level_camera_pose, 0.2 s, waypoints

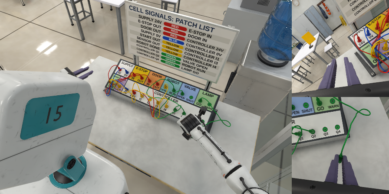R 234 846 435, 27 91 31, 68 5 -73, 11. L -334 803 831, 44 34 83, 71 44 -55, 23. Base. Camera 981, 0 79 62, 100 0 0
R558711359527591531568505427011 L416701458544534583571544445023 B500500500

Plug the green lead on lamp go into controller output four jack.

R561709362540580545567507426000
